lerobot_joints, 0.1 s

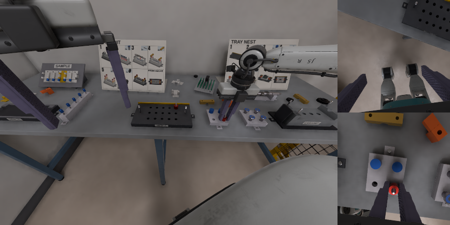R joints -11 107 8 114 -76 80 -126, 362 -425 34, 0 0 -100, -47 -88 0, 21. L joints 111 14 -68 90 -67 115 -94, 371 31 248, 0 0 -100, 0 -100 0, 128. Torso joints 280. Base. Head -26 43. Camera 145 -36 404, 66 -32 -68, -44 -90 0
{"right_j1.pos": -11.0, "right_j2.pos": 106.7, "right_j3.pos": 7.7, "right_j4.pos": 114.4, "right_j5.pos": -76.5, "right_j6.pos": 80.0, "right_j7.pos": -126.2, "right_grip.pos": 16, "left_j1.pos": 111.2, "left_j2.pos": 13.8, "left_j3.pos": -68.1, "left_j4.pos": 90.1, "left_j5.pos": -67.1, "left_j6.pos": 115.2, "left_j7.pos": -94.2, "left_grip.pos": 100, "t1.pos": 280.0, "forward.pos": 0.0, "left.pos": 0.0, "turn_left.pos": 0.0, "pan.pos": -25.8, "tilt.pos": 42.9}

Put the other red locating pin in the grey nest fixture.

{"right_j1.pos": -10.8, "right_j2.pos": 106.9, "right_j3.pos": 7.9, "right_j4.pos": 114.3, "right_j5.pos": -76.0, "right_j6.pos": 80.3, "right_j7.pos": -126.3, "right_grip.pos": 0, "left_j1.pos": 111.2, "left_j2.pos": 13.9, "left_j3.pos": -68.1, "left_j4.pos": 90.1, "left_j5.pos": -67.1, "left_j6.pos": 115.1, "left_j7.pos": -94.2, "left_grip.pos": 100, "t1.pos": 280.0, "forward.pos": -0.1, "left.pos": 0.0, "turn_left.pos": 0.0, "pan.pos": -25.6, "tilt.pos": 42.9}
